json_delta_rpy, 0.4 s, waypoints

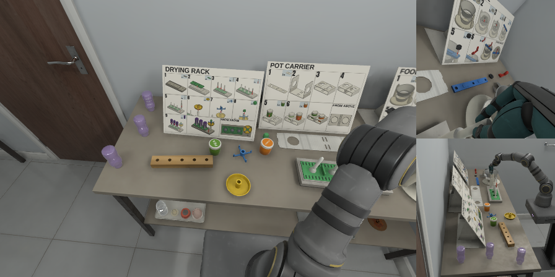R 448 -436 184, 1 0 -100, 38 -93 0, 0, tips 10 31 105, 15 46 105, 6 37 59. Base. Head 5 50. Camera 17 164 679, 64 6 -77, 9 -100 0

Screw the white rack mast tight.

{"arm": {"position": {"x": -0.6, "y": 0.0, "z": 0.8}, "rotation": {"roll": -0.1, "pitch": 0.2, "yaw": 0.2}, "grip": 0.09, "thumb": {"thumb_x": 3.2, "thumb_y": -6.6, "thumb_z": -0.1}, "index": {"index_x": -1.8, "index_y": 6.8, "index_z": 0.1}, "middle": {"middle_x": 0.0, "middle_y": 0.0, "middle_z": -1.7}}, "head": {"pan": 0.2, "tilt": 0.8}}
